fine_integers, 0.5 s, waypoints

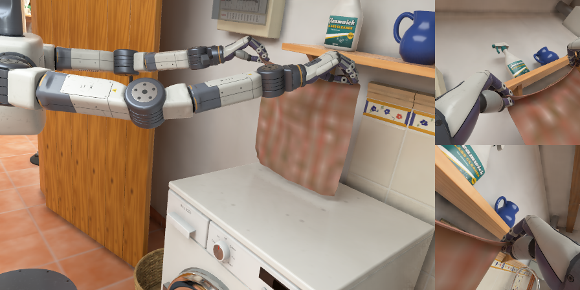R 904 -445 1241, 90 -22 -38, 36 -10 93, 0, tips 13 41 125, 23 50 125, 4 52 126, -12 47 122, -28 49 110. L 806 -142 1241, 84 -39 -38, -34 16 -93, 0, tips 16 -43 125, 23 -52 126, 4 -47 126, -12 -45 121, -28 -49 109. Base. Camera 203 -1236 1361, 37 87 -33, 93 -36 11
90445,-44543,124121,16275,12631,8573,0,1254,4110,12513,2261,5007,12542,438,5162,12591,-1231,4716,12190,-2778,4877,10962,80641,-14157,124149,-11865,18586,-12514,0,1578,-4347,12525,2268,-5168,12603,436,-4733,12574,-1193,-4528,12119,-2785,-4906,10929,0,0,0

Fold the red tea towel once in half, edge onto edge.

90432,-44543,124142,16274,12628,8575,15,1660,5908,11852,2061,4140,12177,479,4456,12263,-1229,4770,12185,-2771,4873,10962,80626,-14156,124168,-11861,18582,-12516,0,1699,-6131,11844,2014,-3909,12077,473,-4244,12349,-1190,-4521,12119,-2777,-4903,10929,-1,-1,3
